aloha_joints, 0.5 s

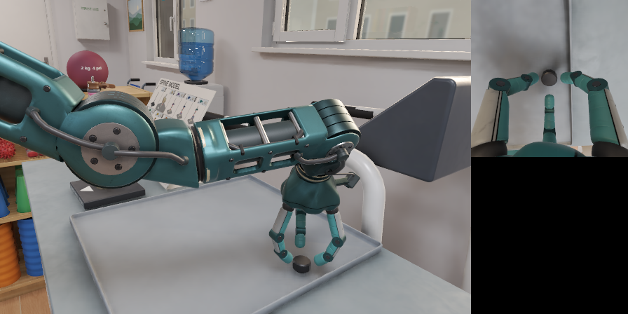R joints 18 53 44 37 -83 111, 654 -116 906, 0 0 -100, -62 -78 0, 43, tips 0 -30 152, 26 15 152, -26 15 152. Torso joints 681. Base. Camera 272 -439 1231, 55 77 -31, 82 -57 4
[0.312, 0.924, 0.776, 0.652, -1.444, 1.935, 0.29, 0.000, -0.030, 0.152, 0.026, 0.015, 0.152, -0.026, 0.015, 0.152, 0.681, 0.000, 0.000, 0.000]

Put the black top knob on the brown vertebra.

[0.309, 0.926, 0.728, 0.652, -1.406, 1.898, 0.30, 0.000, -0.030, 0.152, 0.026, 0.015, 0.152, -0.026, 0.015, 0.152, 0.681, 0.000, 0.000, 0.000]
